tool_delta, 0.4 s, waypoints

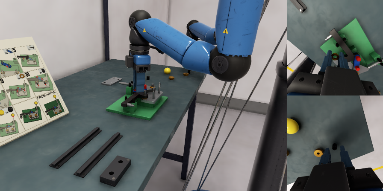R 288 327 1332, 0 100 0, 64 0 77, 30. L -10 273 758, -1 100 0, -31 0 95, 21. Base. Camera 379, 1 37 93, 100 -3 0

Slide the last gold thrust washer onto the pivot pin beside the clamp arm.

L465536508500500517497 B500500500
